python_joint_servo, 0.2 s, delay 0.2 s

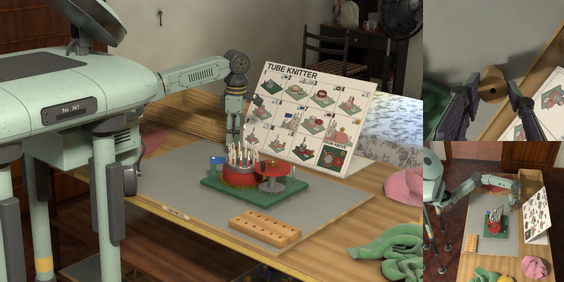R joints -51 102 81 76 81 102 32, 804 119 72, 0 0 -100, 86 51 0, 41. Torso joints 581. Base. Camera -648 -1124 763, 69 64 -34, 68 -73 1
arm.servo_j([-0.884, 1.777, 1.407, 1.326, 1.407, 1.777, 0.564])
arm.gripper.move(0.041)
torso.move(0.581)
base.move(0.000, 0.000, 0.000)

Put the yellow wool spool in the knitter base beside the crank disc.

arm.servo_j([-0.861, 1.828, 1.373, 1.281, 1.374, 1.829, 0.640])
arm.gripper.move(0.031)
